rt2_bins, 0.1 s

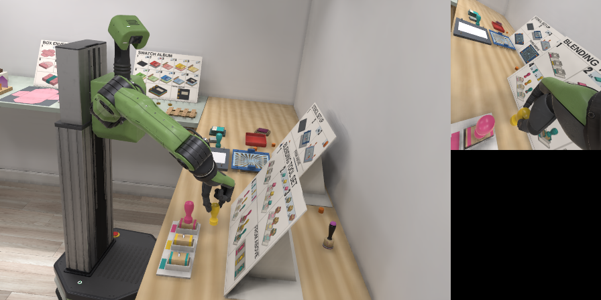R 523 -471 105, -1 2 -100, 65 76 0, 13, tips 15 27 124, 15 65 125, 7 43 64, -10 41 57. Base. Camera 649 -1408 675, -11 92 -39, 98 16 10

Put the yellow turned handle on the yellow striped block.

0 126 130 139 127 128 136 255 128 128 128 128 128 128 128 128 128 128 128 128 128 128 128
